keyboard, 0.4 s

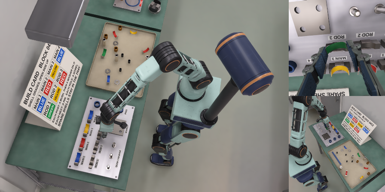R -51 1544 517, -10 99 3, -3 2 -100, 45. Base. Camera 1641, 9 90 42, 100 -10 0

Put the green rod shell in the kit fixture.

> a30 f1 s88 k1 e6 j1 x9
